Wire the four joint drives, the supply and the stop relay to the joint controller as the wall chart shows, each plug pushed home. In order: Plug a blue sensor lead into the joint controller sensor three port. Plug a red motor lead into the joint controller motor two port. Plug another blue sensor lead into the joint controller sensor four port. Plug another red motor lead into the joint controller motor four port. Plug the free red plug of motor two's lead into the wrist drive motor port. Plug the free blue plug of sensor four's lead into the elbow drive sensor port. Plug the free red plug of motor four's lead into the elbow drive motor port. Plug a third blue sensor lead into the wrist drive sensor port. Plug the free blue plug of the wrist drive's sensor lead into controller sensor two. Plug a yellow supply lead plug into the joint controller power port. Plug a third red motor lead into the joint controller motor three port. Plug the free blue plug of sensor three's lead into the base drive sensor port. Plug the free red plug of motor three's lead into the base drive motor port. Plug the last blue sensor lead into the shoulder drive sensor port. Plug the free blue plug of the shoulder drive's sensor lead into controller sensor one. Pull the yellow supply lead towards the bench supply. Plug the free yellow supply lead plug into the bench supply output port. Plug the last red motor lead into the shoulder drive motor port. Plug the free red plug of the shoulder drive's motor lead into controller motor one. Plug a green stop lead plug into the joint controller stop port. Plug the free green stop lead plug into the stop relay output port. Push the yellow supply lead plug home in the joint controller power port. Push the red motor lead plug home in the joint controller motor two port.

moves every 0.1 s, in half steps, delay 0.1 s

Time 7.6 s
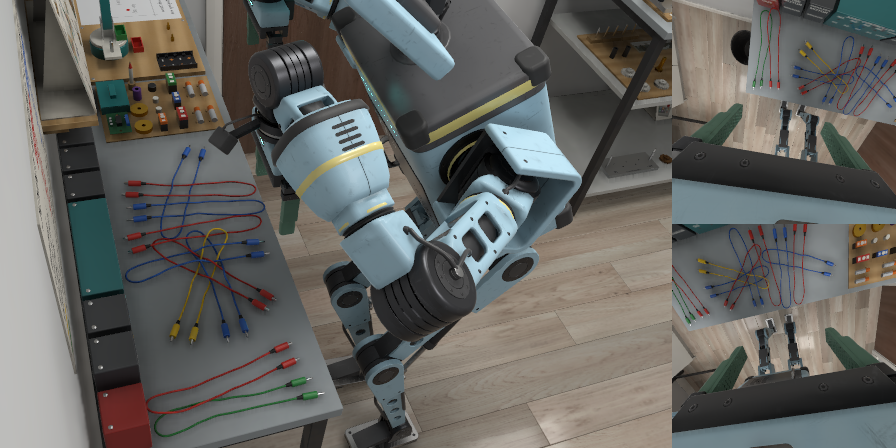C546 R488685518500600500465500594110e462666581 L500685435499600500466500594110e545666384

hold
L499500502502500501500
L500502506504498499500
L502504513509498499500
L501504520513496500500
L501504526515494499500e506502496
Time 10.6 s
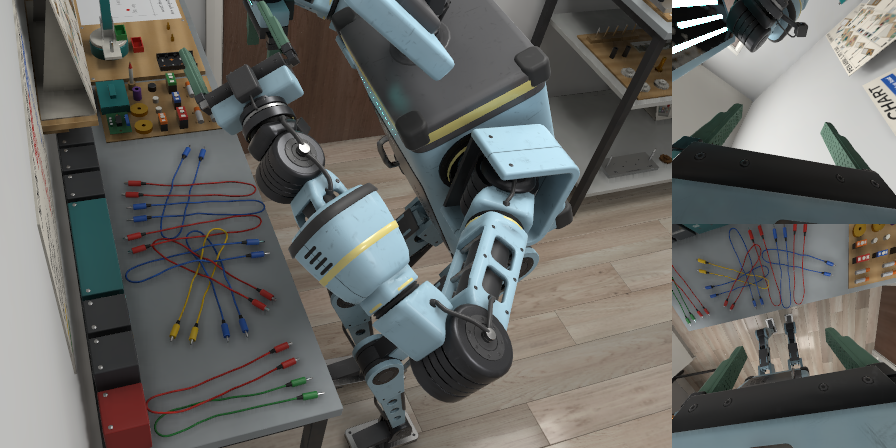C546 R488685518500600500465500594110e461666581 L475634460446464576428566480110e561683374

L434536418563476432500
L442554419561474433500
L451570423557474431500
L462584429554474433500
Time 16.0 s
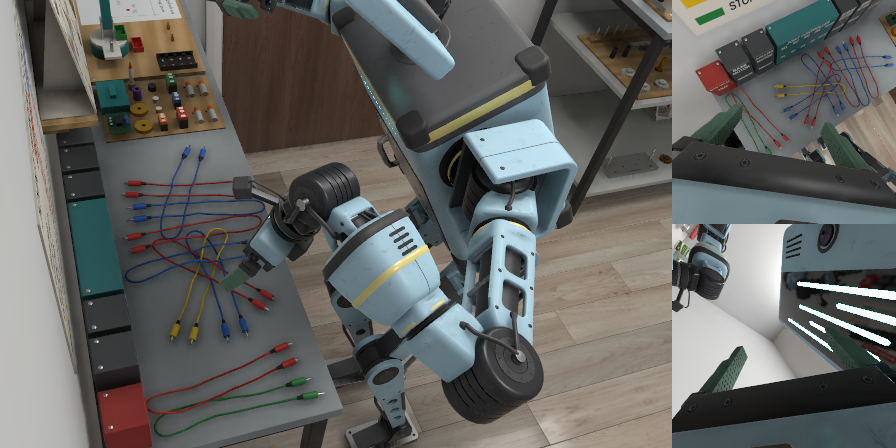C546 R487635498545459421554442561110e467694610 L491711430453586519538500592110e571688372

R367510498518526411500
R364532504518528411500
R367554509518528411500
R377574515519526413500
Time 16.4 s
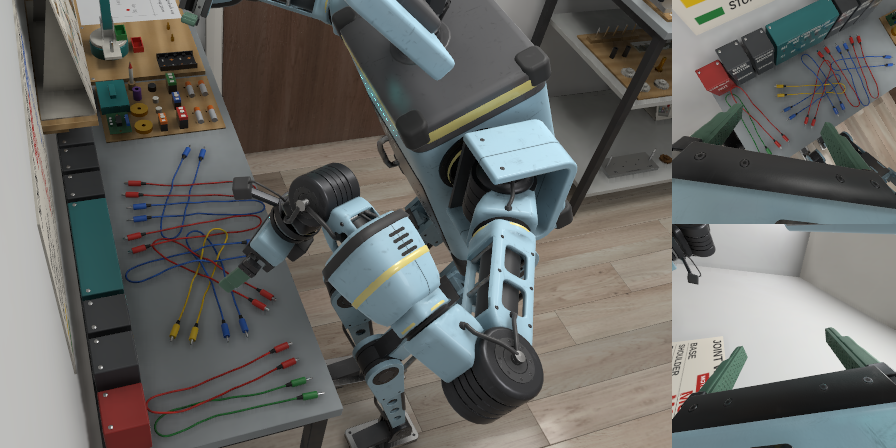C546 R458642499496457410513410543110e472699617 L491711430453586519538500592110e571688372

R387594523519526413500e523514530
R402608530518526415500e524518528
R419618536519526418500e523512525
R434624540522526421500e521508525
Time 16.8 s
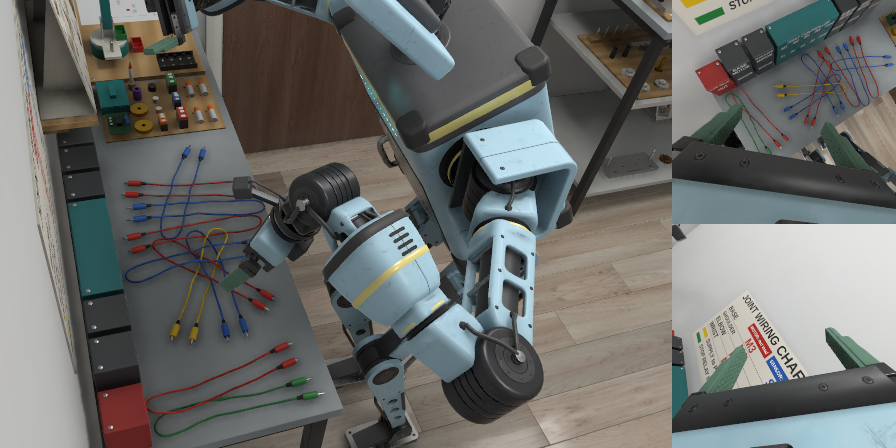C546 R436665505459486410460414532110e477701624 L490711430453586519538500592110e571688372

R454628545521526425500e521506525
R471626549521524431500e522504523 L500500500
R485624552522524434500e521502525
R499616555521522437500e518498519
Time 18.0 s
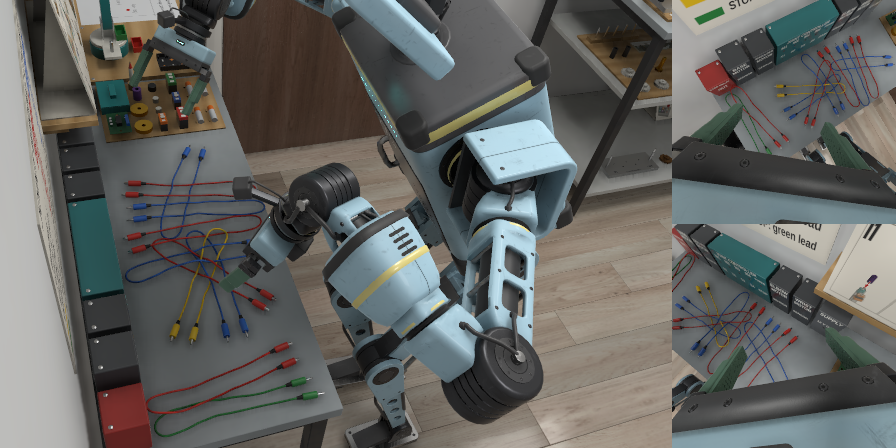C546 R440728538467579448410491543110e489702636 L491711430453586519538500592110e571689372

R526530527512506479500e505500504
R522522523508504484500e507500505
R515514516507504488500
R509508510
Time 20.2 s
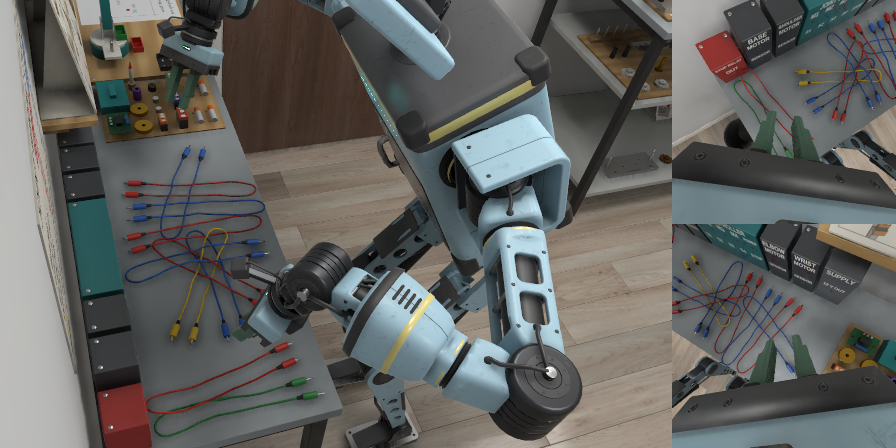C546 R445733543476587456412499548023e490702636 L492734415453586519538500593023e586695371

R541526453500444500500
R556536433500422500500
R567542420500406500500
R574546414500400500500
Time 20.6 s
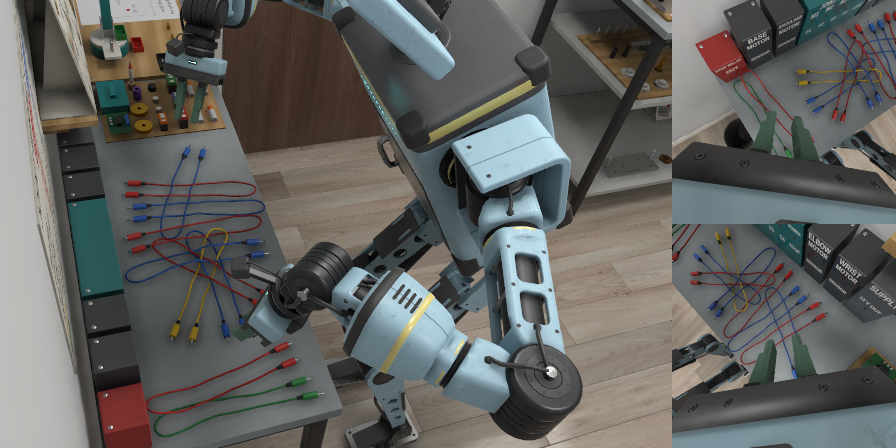C546 R455739532498587450400499503023e483710628 L492734415454586519538500593023e586695371

R574546414500400500500
R573546416500400500500e445544388
R574546419500398500500
R572544420502400501500
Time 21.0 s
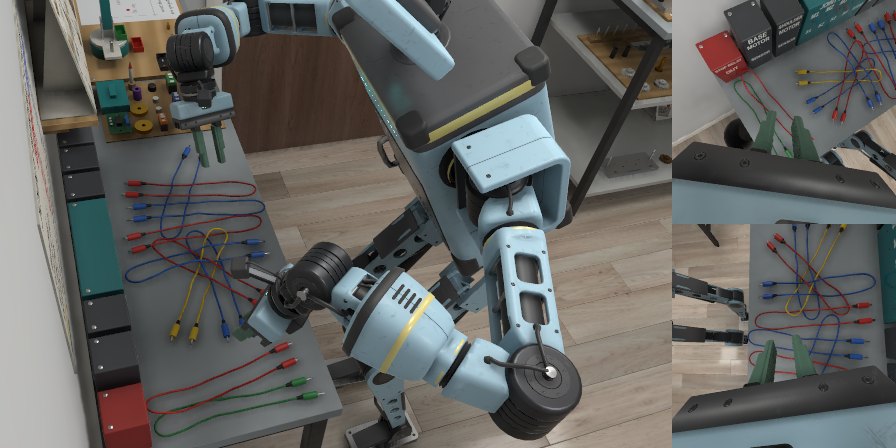C546 R472750513534586463427500432023e471721603 L492734415454587519538500593023e586695371

R569544421502402501500
R562546429500402500500
R554548441498402499500e492504365
R532540465497418501500e489480400
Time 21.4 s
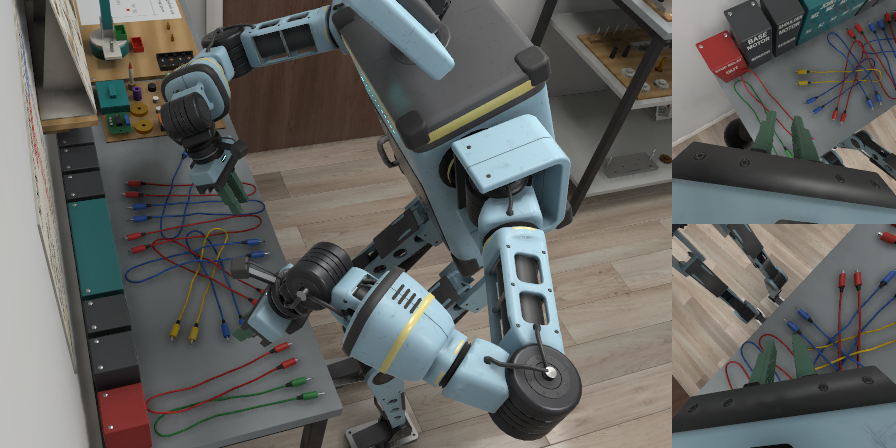C546 R487760497551586498495501400023e467725571 L492734415454587519538500593023e586694371

R514532486499436502500e490468435
R503518497499464502500e493478468
hold
hold
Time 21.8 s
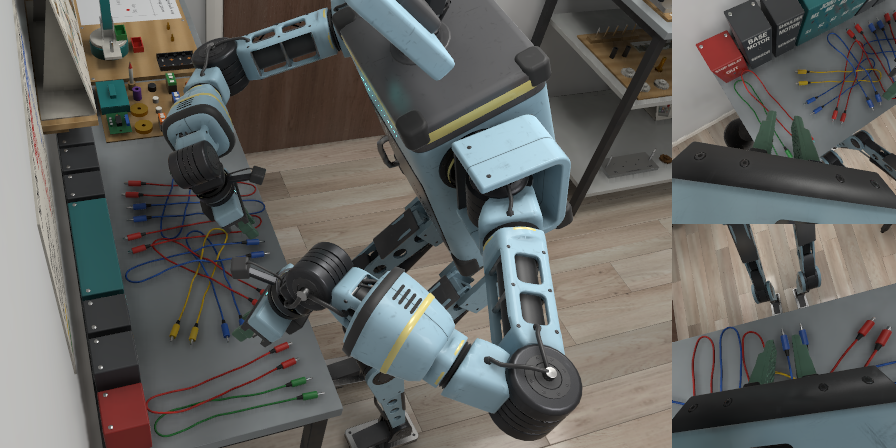C546 R490765494547587517534500406023e465721562 L492734415454586519538500593023e586695371

hold
hold
hold
hold
R502508501497500509500
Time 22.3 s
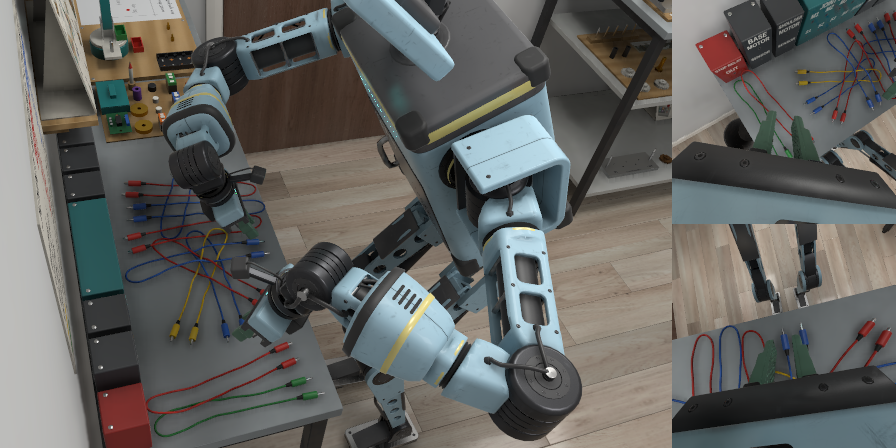C546 R490765494547587517534500406023e465721562 L492734415453586519538500593023e586695371

R501516503492498521500
R503528503492498523500
R501536503493500519500
R501536503496500511500
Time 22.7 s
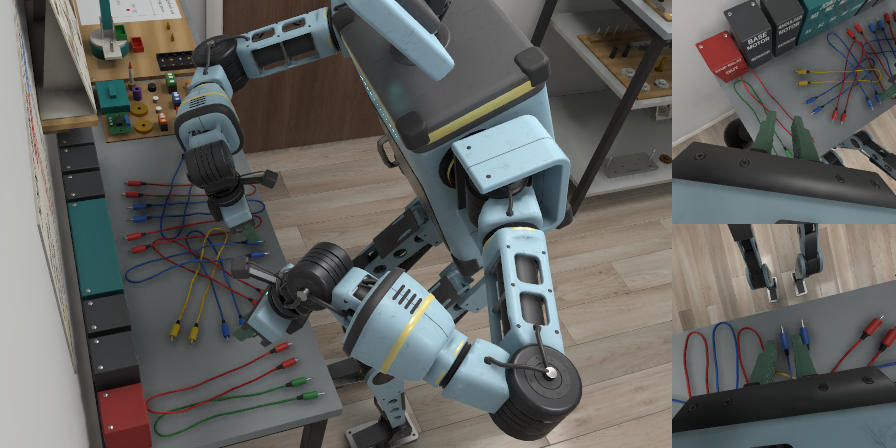C546 R490771494533594512535500406023e465722565 L492734415453586519538500593023e586695371

R499530502
R500518500
hold
hold
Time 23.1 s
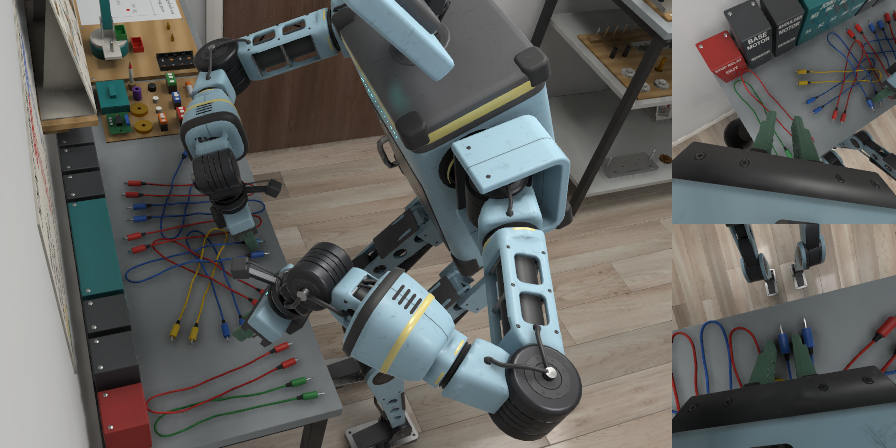C546 R490775495531594512535500406023e466724566 L492734415454586519538500593023e586695371

R500500500500500500477
hold
hold
hold
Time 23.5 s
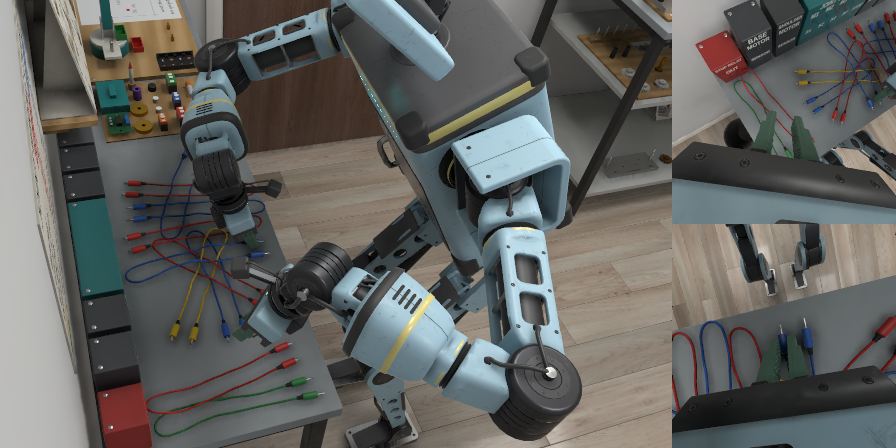C546 R490775495531594512535500406010e466724566 L492734415453586519538500593023e586695371

hold
hold
hold
R500480500500516500500
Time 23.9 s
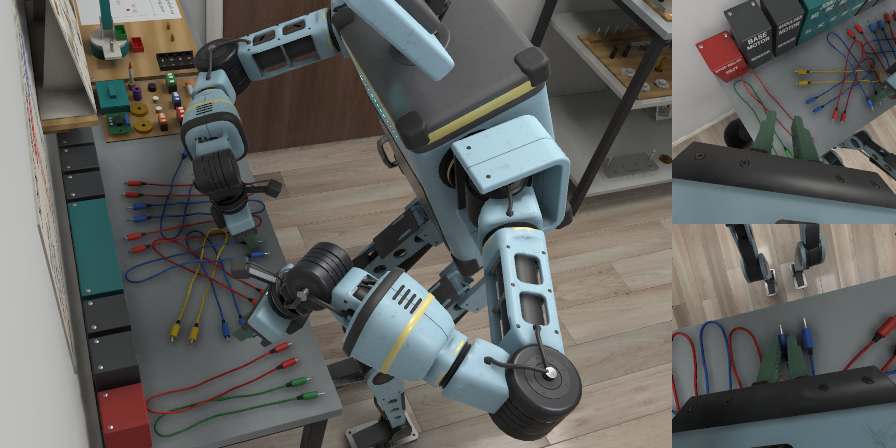C546 R490775495531594512535500406010e466724566 L492734415453586519538500593023e586695371

R498462499500536500500
R495446496501556498500
R491440490501572498500e492482533
R478454484501580496500
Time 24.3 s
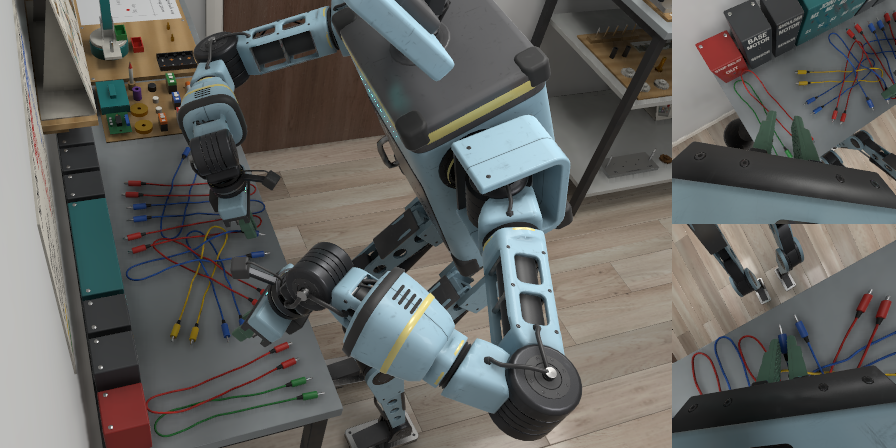C546 R489765494534594498495500400010e465721571 L492734415453586519538500593023e586695371

R464472476499586496500
R457488472498588495500
R452494468496588494500
R452496468495588496500
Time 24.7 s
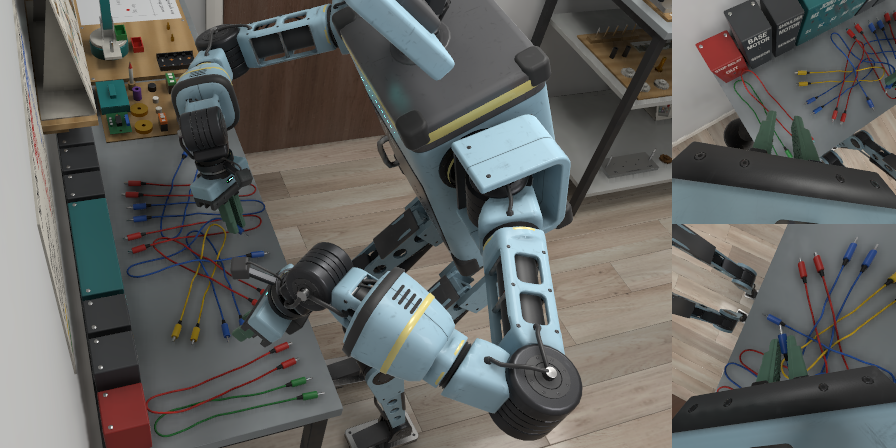C546 R480761487529593476434501425010e465722577 L492734415454586519538500593023e586695371

R452496468494588498500
R452498468494588498500
R451498470494588498500e504508499
R451498470494586500500
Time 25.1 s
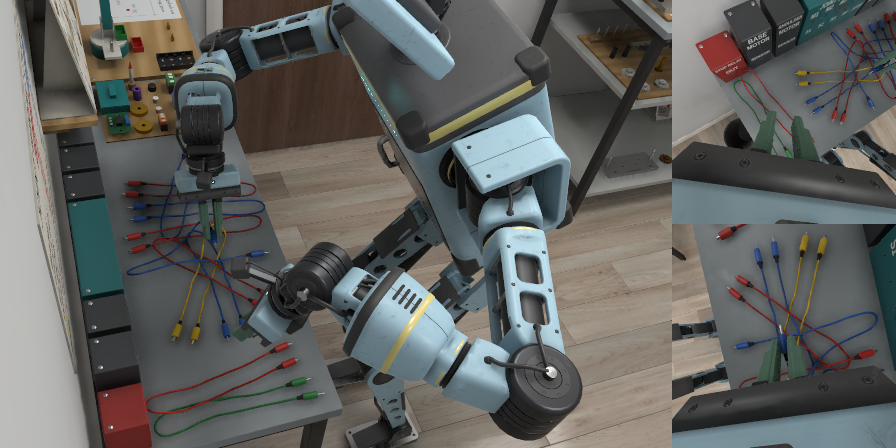C546 R469760480508591459402500482010e467725579 L492734415453586519538500593023e586694371

R451498470494586500500
R451500470493588502500
R451500470495588502500
R451502470495590502500
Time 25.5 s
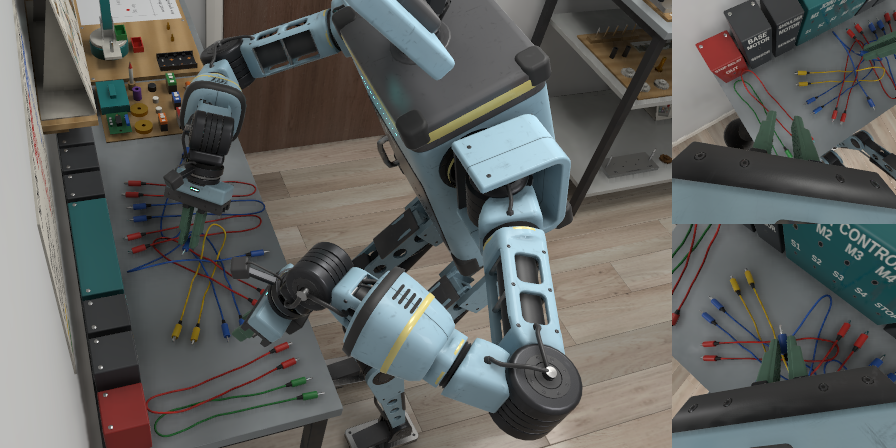C546 R459760473479589460412500547010e469729571 L492734415454586519538500593023e586694371

R449508471496588505500
R446526472498580506500e517512425
R448542475499570504500e519510430
R459544483499548504500
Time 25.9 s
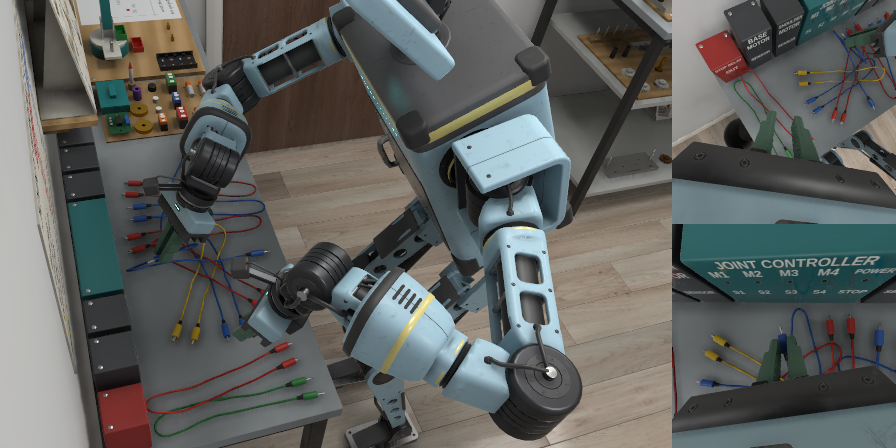C546 R447765467456587478454500589010e472732555 L492734415454586519538500593023e586695371

R474538490501526503500
R488522498
R498508499500502500500
R500502500
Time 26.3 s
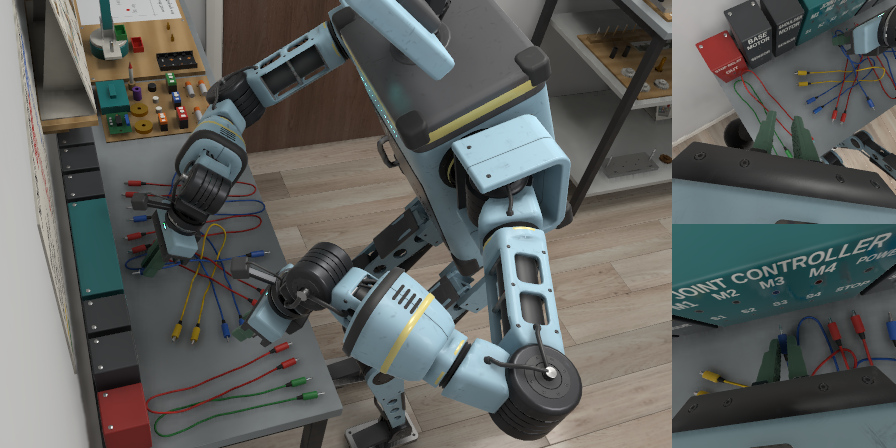C546 R444770466453587483465499594010e475733552 L492734415453586519538500593023e586695371

hold
hold
hold
hold
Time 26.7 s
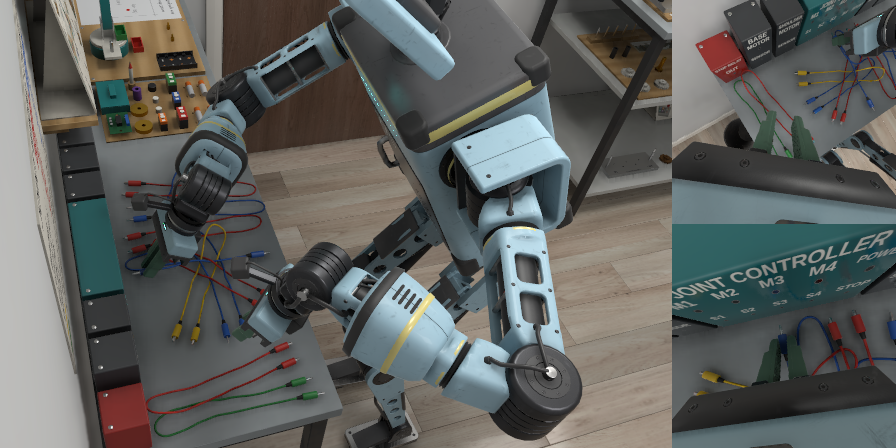C546 R444770466453587483465499594010e475733552 L492734415453586519538500593023e586695371

hold
hold
hold
R489498502
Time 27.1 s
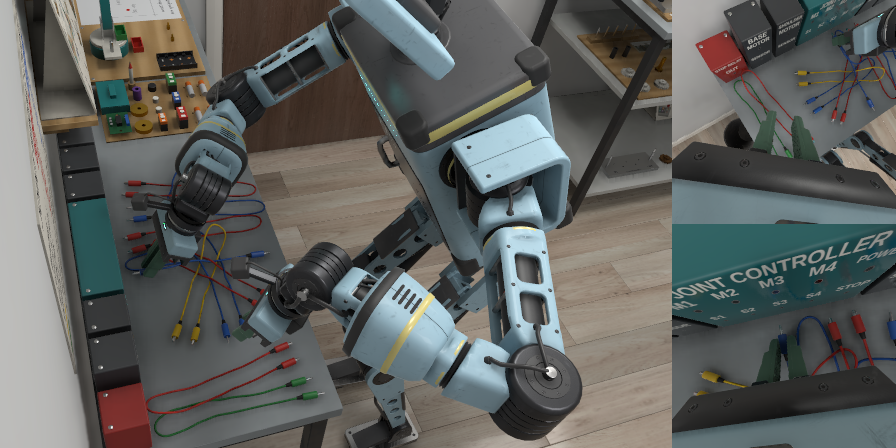C546 R444770466453587483465499594010e475733552 L492734415454586519538500593023e586695371

R480496503500502500500
R477496500
R480498497499502502500
R482500496
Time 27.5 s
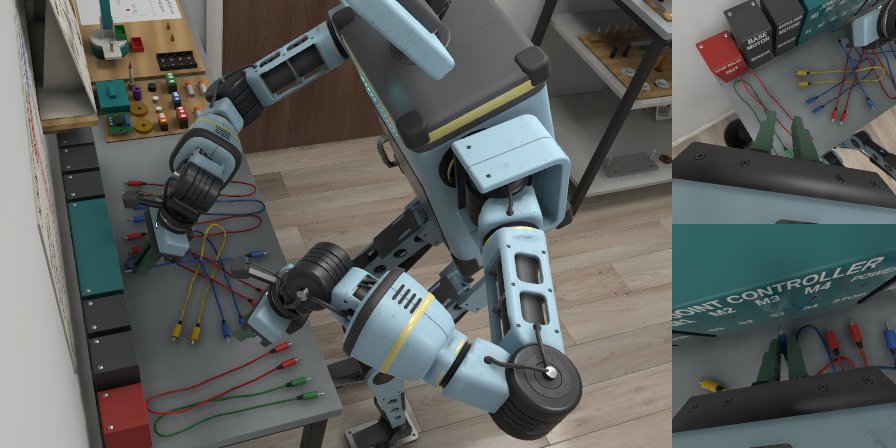C546 R439769466453587484466499594010e474732551 L492734415454586519538500593023e586695371

R485500495
R485498495
R485498495
R483498494
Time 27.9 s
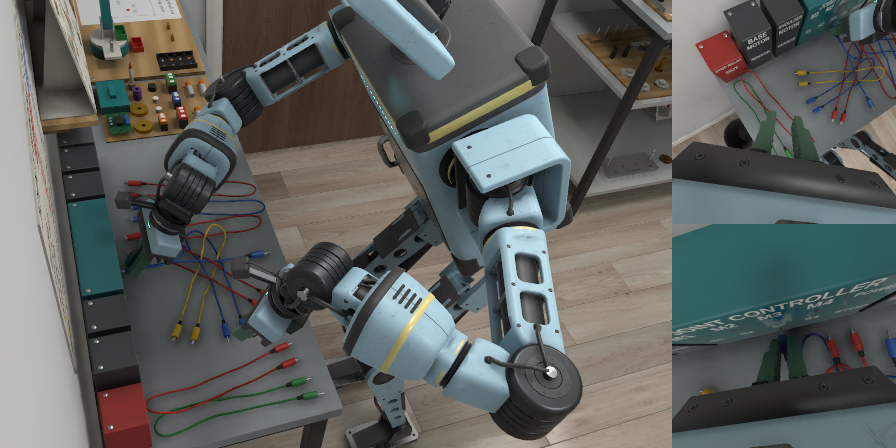C546 R436769465453587484466499594010e474731550 L492733415453586519538500593023e586695371

R481498493
R479498492497500503500
R475498493
hold
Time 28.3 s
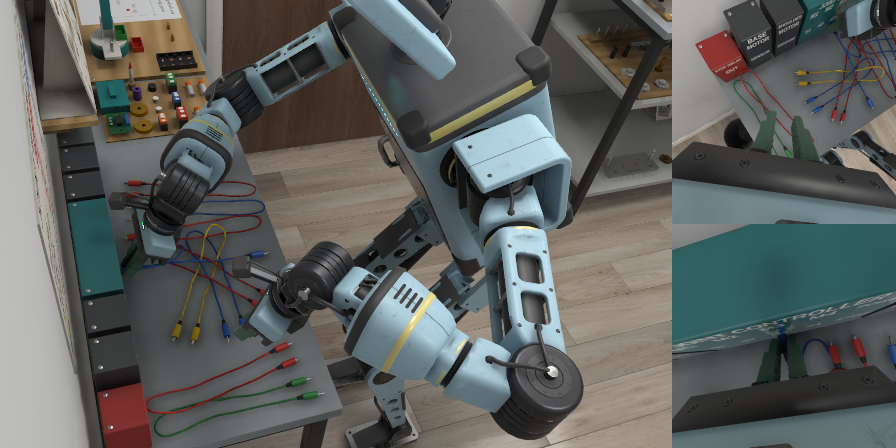C546 R435769464454587484466499594010e474730549 L492733415453586519538500593023e586695371

R482498496498500506500
hold
hold
R494498498
R504498501499500504500
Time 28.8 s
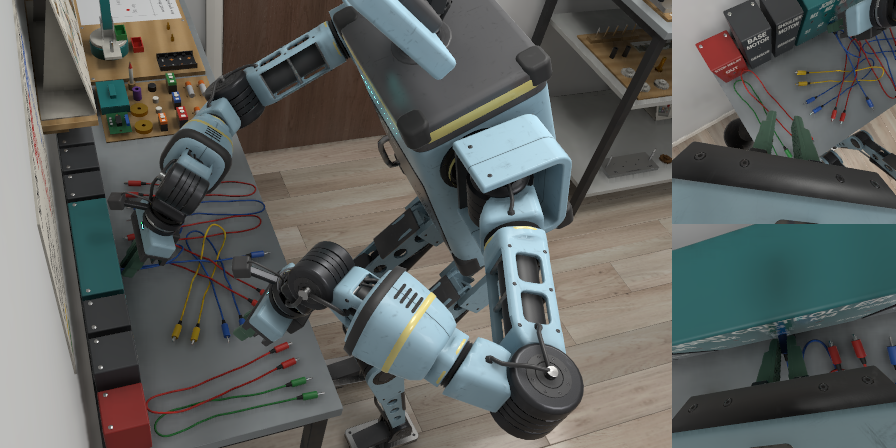C546 R435769464453587484466499594010e474731549 L492733415453586519538500593023e586695371

R506498502
hold
hold
hold
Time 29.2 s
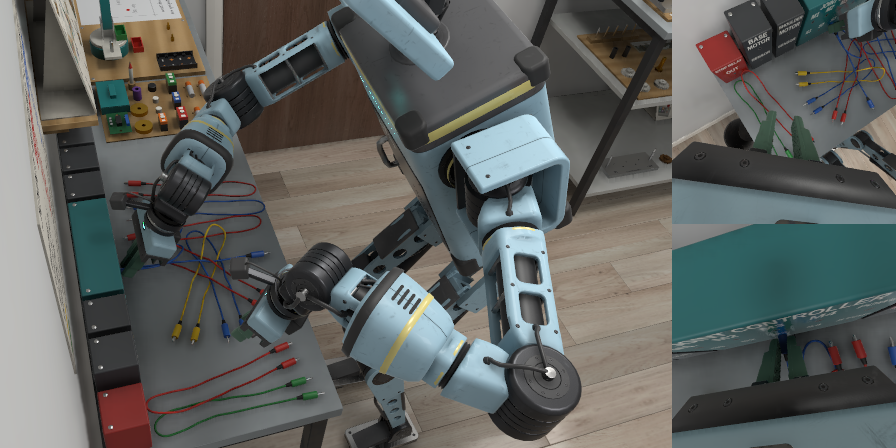C546 R435769464452586483466499594010e474731549 L492734415454586519538500593023e586695371

hold
R502498501501500498512
hold
R500498500
hold
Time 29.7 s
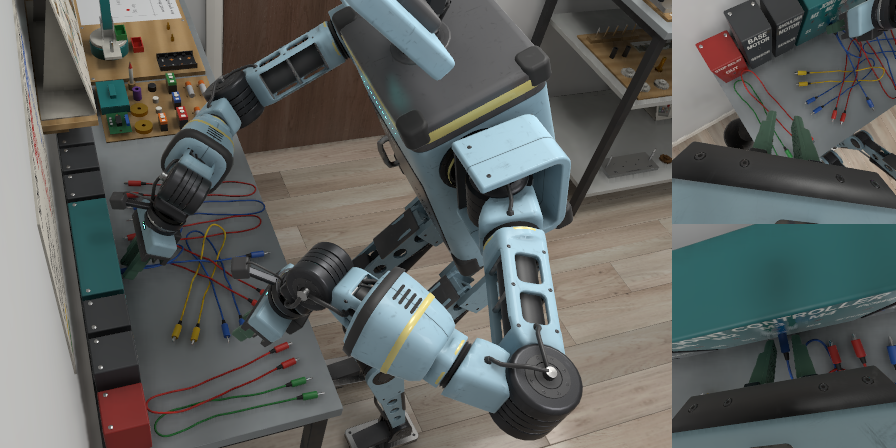C546 R435769464452586483466499594022e474731549 L492734415453586519538500593023e586695371

hold
hold
hold
R509486503
R517468511e489490513
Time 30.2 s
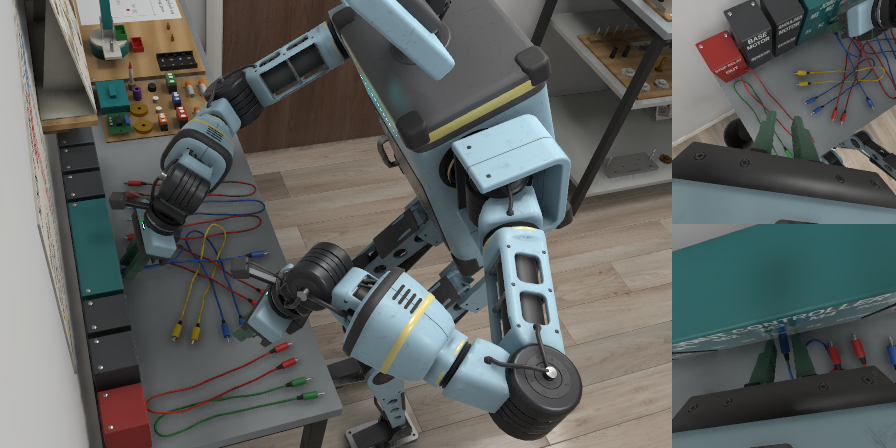C546 R435769464453586484466499594022e474731550 L492734415454586519538500593023e586695371

R519456528500494500500
R516454549500488500500
R497478571500478500500
R481506582500472500500
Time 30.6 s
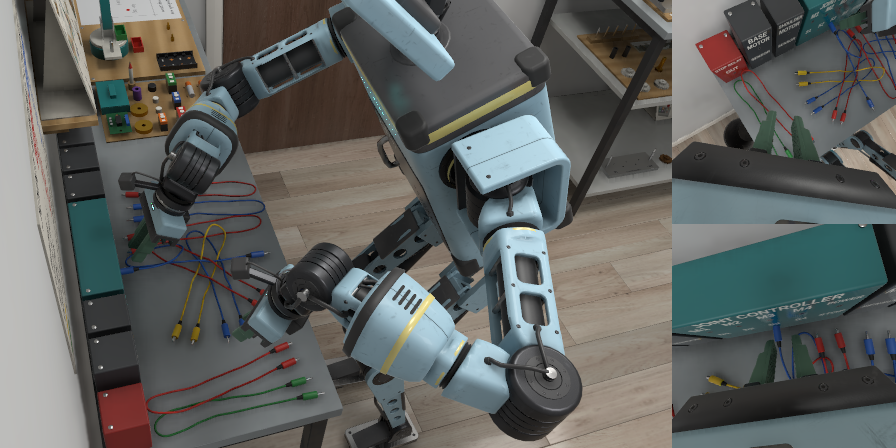C546 R439759472453586480459499591022e470729562 L492734415453586519538500593023e586695371

R479526563501478498500
R488532532501488498500
R497524509500494500500
hold
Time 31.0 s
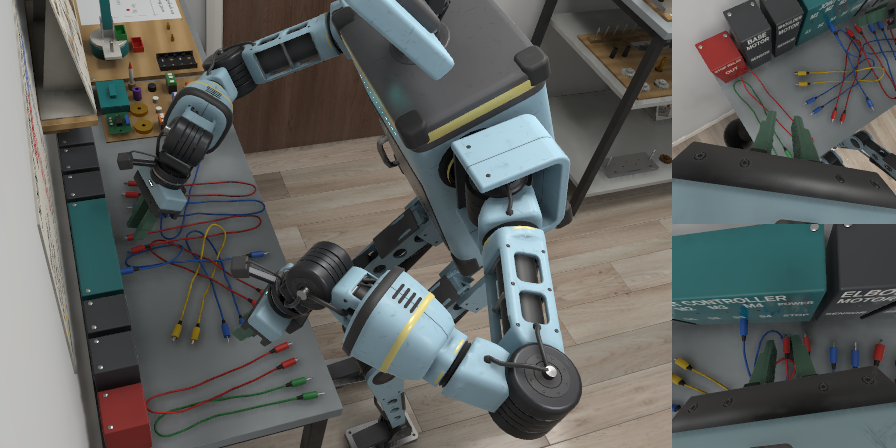C546 R435765483457587474447500585022e470732573 L492734415453586519538500593023e586695371

hold
hold
hold
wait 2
R502504501503508492500
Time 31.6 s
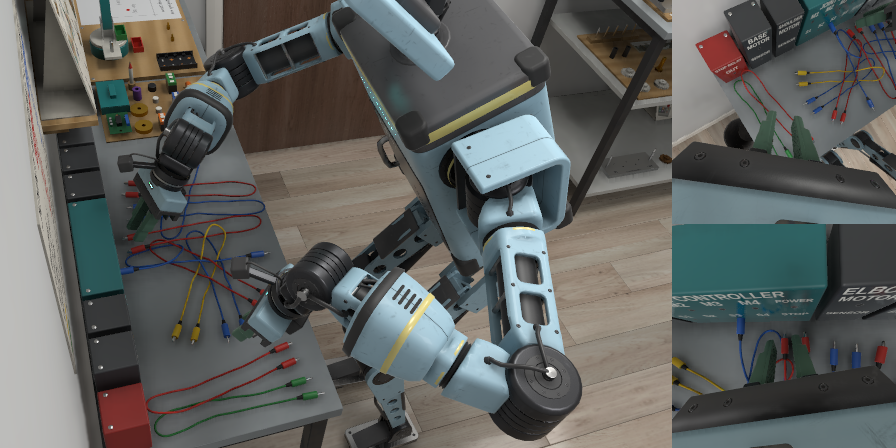C546 R435765483457586473447500585022e470732573 L492734415453586519538500593023e586695371

R504510499507514488500
R505512498508518484500e496492469
R505516498508520484500
R503526499507516488500
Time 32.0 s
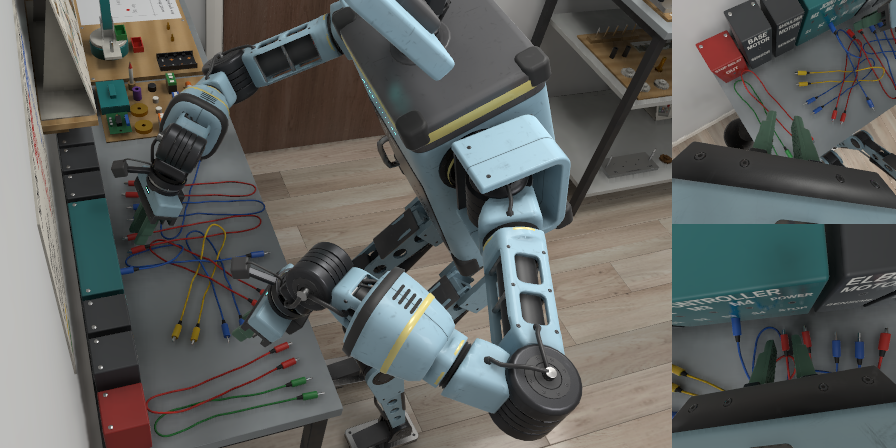C546 R436768483464592483458500591022e470731567 L492734415453586519538500593023e586695371

R503536499503510491500
R503532499
R500524500
R500514500
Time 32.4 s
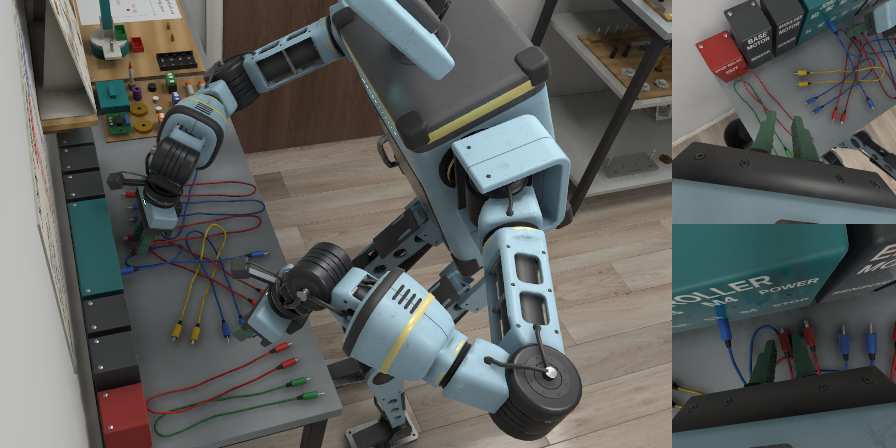C546 R436775483467594486462500593022e472733565 L492734415454586519538500593023e586695371

hold
R500500500
R500500500500500500477
hold
hold
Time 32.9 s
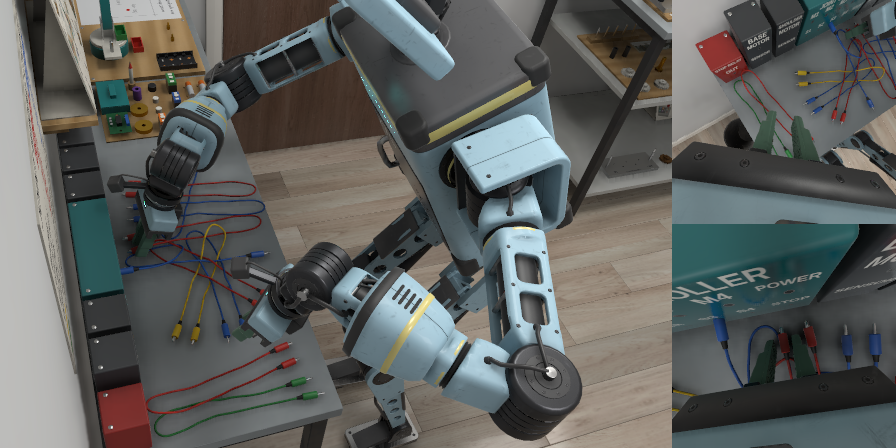C546 R436775483467594486462500593013e472733565 L492734415453586519538500593023e586695371

hold
hold
hold
R500480500
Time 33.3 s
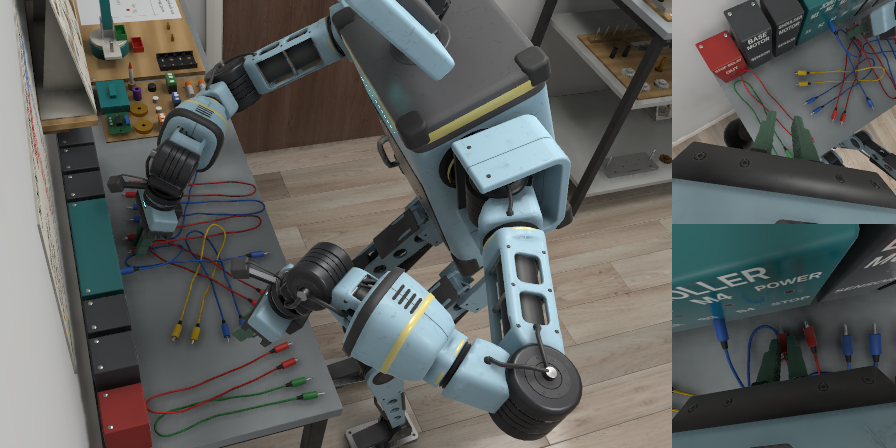C546 R436775483467594486462500593010e472733565 L492734415453586519538500593023e586695371

R500458500
R500442500
R501432498
R510426484501500503500e484466479
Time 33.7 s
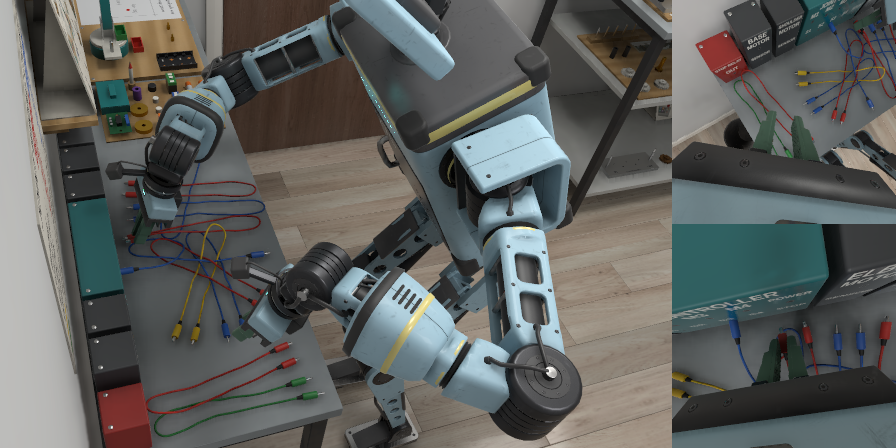C546 R436763483467593486462500593010e469729565 L492734415453586519538500593023e586695371

R521430465500502506500e487468465
R540452436496502511500e500482441
R554478411495502515500e515496424
R548498403494502517500e523498415
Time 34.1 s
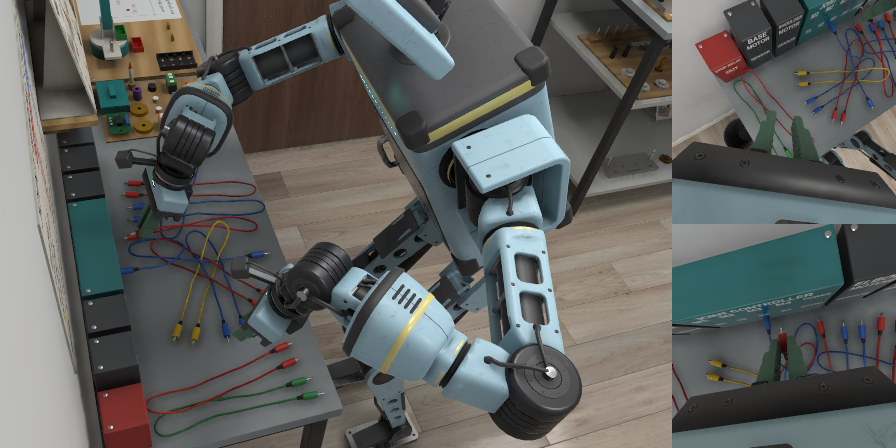C546 R445753470460590485463499593010e469725552 L492734415454586519538500593023e586695371

R530514411495504515500e525500426
R504524442497502509500
R482528472
R484520492
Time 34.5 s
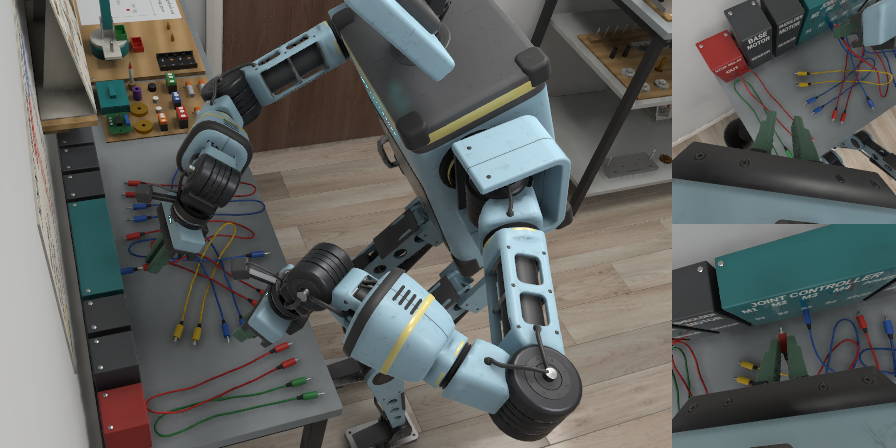C546 R447757456453587484465499594010e473725541 L492734415454586519538500593023e586695371

hold
R500500500
hold
hold
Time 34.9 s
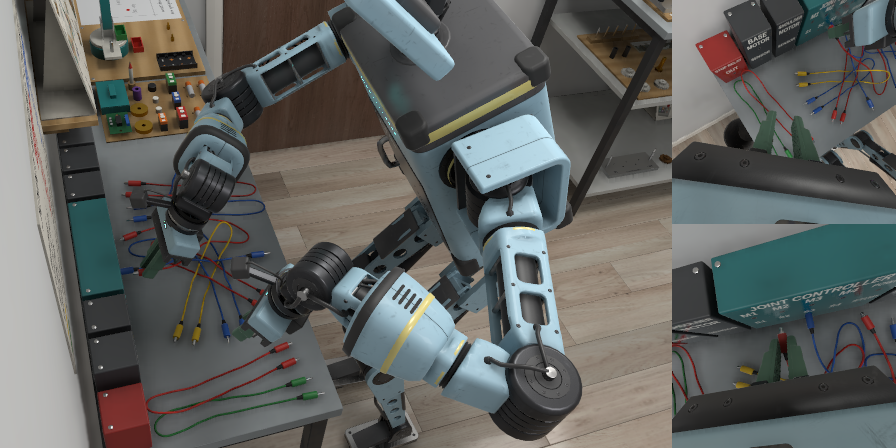C546 R446758456453587483465499594010e474725541 L492734415453586519538500593023e586695371

hold
hold
hold
hold
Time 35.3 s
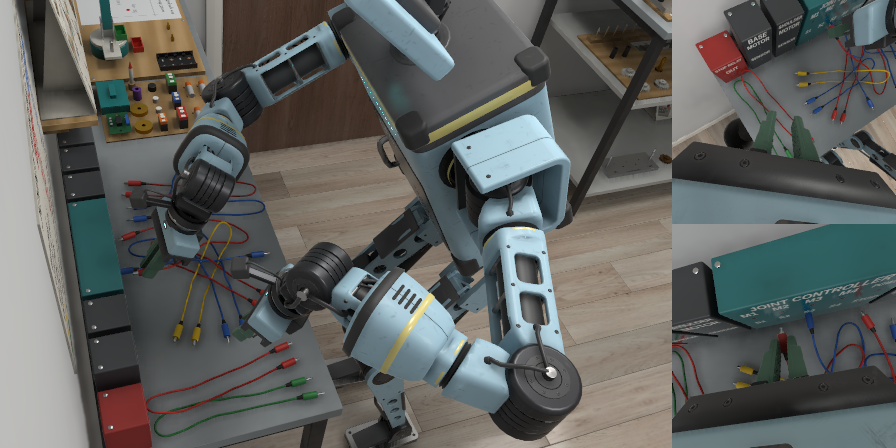C546 R446758456453587483465499594010e474725541 L492734415453586519538500593023e586695371

hold
hold
hold
hold
R490500503
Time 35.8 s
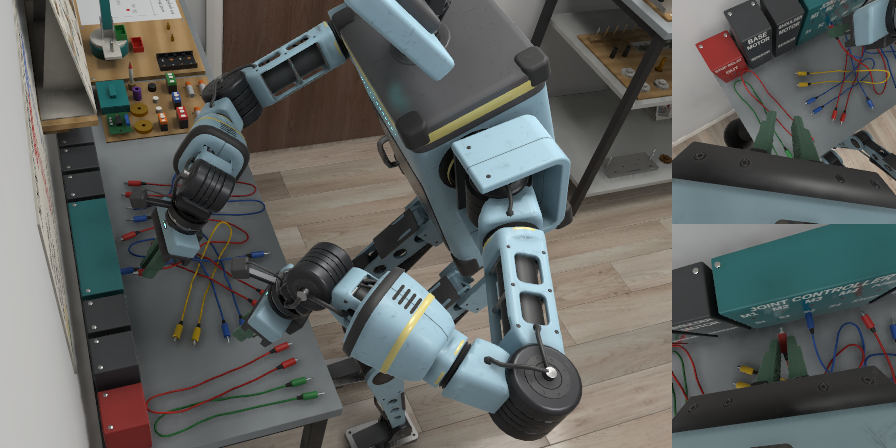C546 R446758456453587483465499594010e474725541 L492734415454586519538500593023e586695371

R482500504
R480500501
R482500498499502502500
R484498496
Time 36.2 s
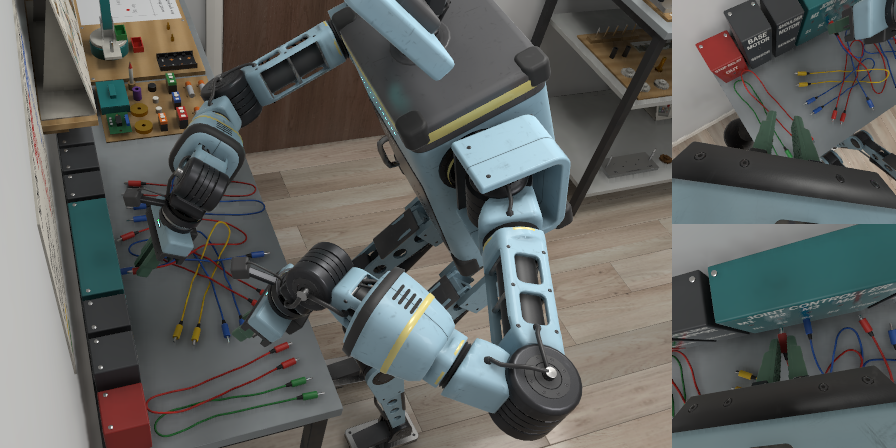C546 R442758456453587483465499594010e473724541 L492734415454586519538500593023e586695371

R487498495
R489500496
R487500495
R485498495
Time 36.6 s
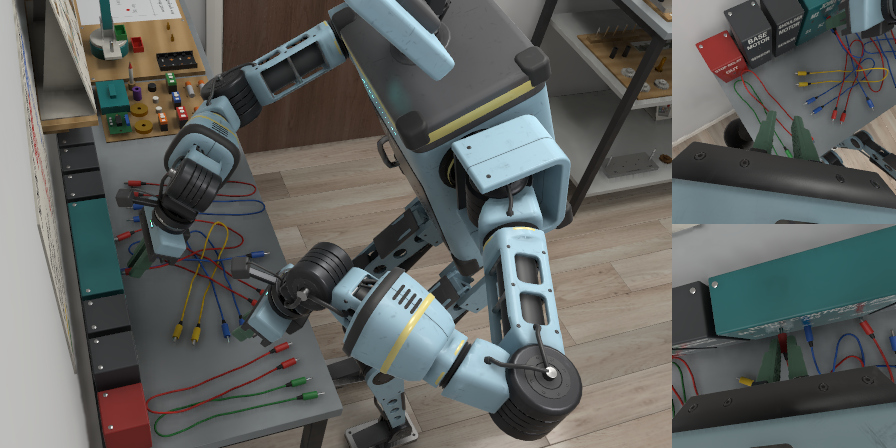C546 R440758455453587483466499594010e473724540 L492734415453586519538500593023e586695371

R483498494
R479498494497500503500
R477498494
R483498494
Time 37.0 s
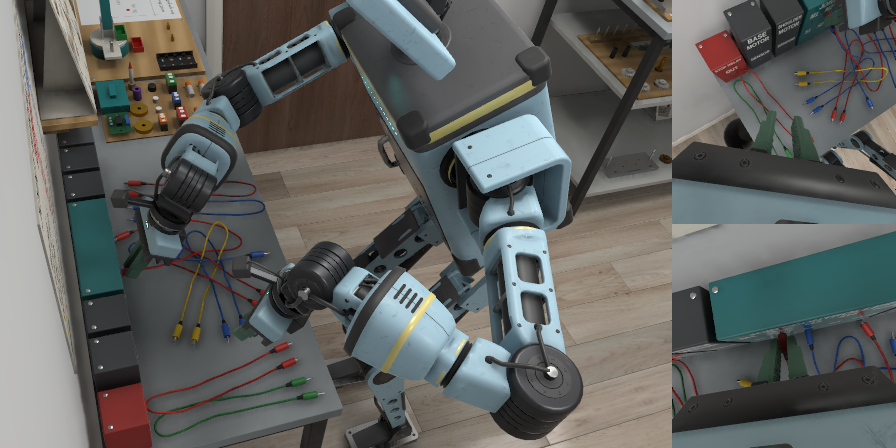C546 R438758455454587483465500594010e473723540 L492733415453586519538500593023e586695371

R483498494498500506500
hold
hold
R494498500499500504500
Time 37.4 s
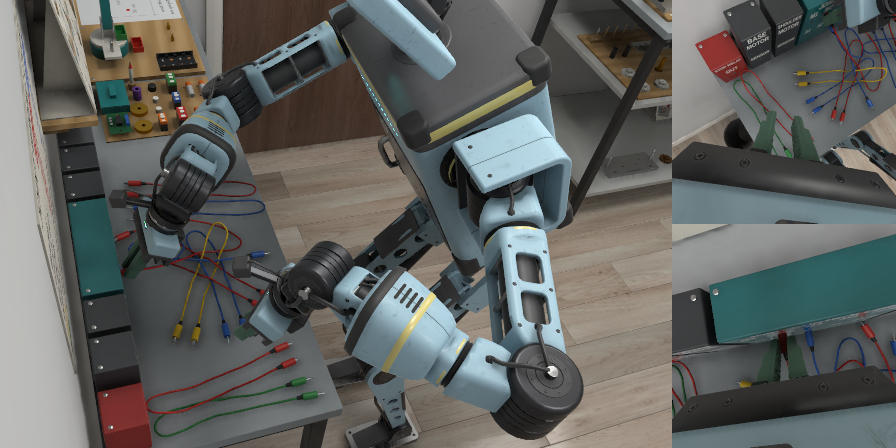C546 R438758455453587484465499594010e473723539 L492733415453586519538500593023e586695371

R503500503
R506500502
hold
R504498501501500498500
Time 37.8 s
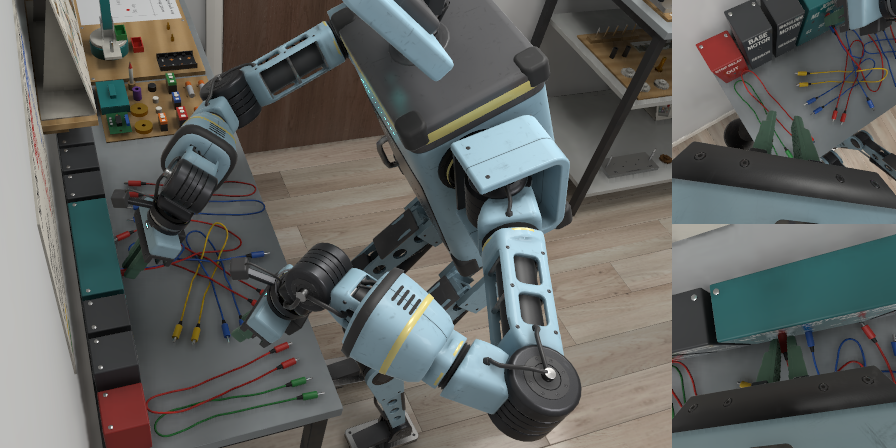C546 R438758455452586483465499594010e473724540 L492734415454586519538500593023e586695371

hold
hold
R504498501500500500512
R502498501
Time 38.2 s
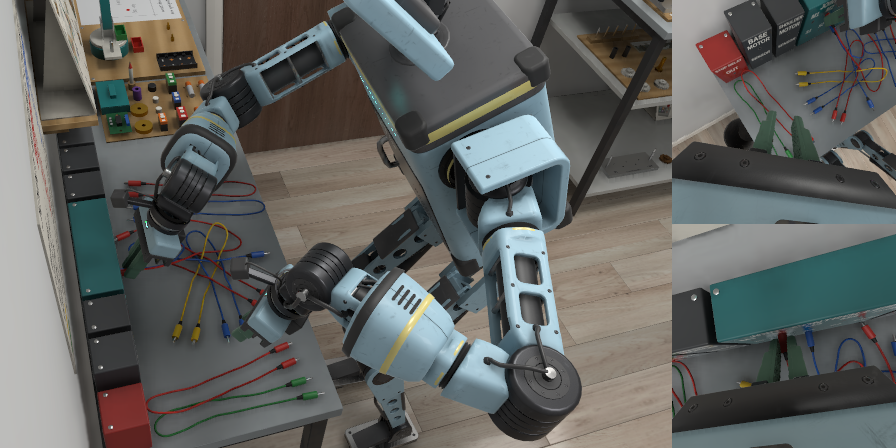C546 R438758455452586483465499594010e473724540 L492734415454586519538500593023e586695371

hold
R500500500
hold
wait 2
R509484503
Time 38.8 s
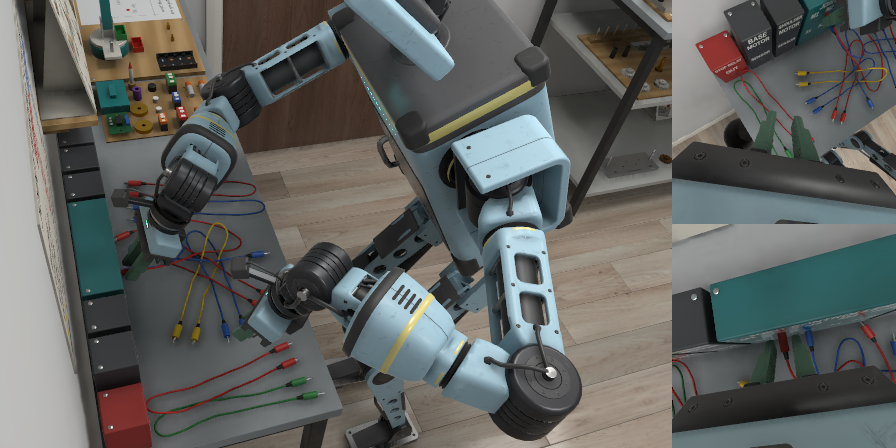C546 R439758455452586483465499594022e473724540 L492734415454586519538500593023e586695371

R518468509
R521454529e485488522
R518454551500502500500e479490541
R500470581
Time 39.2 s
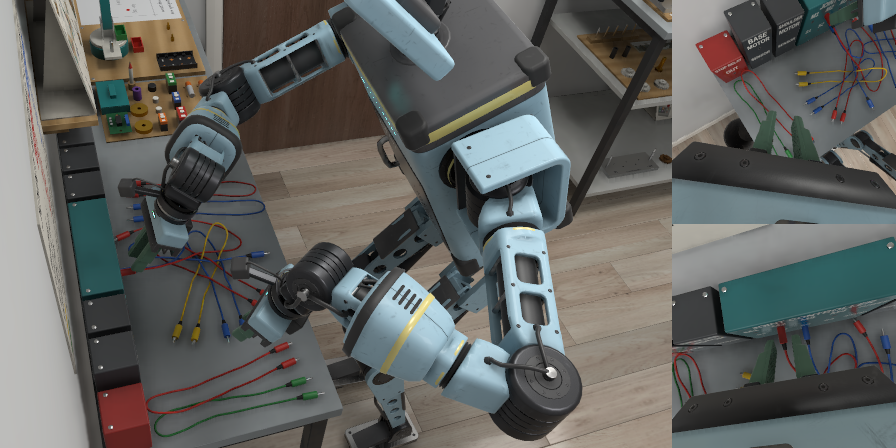C546 R442750459452586483465499594022e470722545 L492733415453586519538500593023e586694371

R481494604501502498500
R473504616
R470506617501502498500e490508609
R472506613501504498500e497502607
